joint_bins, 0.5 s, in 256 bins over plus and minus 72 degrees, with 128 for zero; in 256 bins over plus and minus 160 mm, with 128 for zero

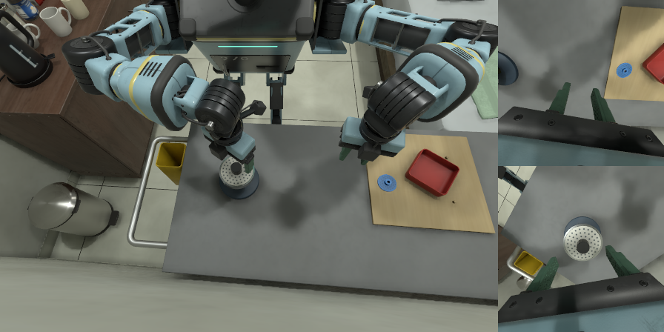R joints 143 14 -93 85 110 -94 106, 510 -20 161, 0 0 -100, 57 82 0, 89. L joints 142 50 -89 100 -74 104 -140, 506 273 175, 0 0 -100, 21 98 0, 40. Torso joints 329. Base. Camera 763 59 709, -39 -6 -92, -5 100 -5

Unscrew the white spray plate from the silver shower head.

128 128 122 130 129 134 164 141 128 128 128 128 128 128 128 92 129 128 128 128
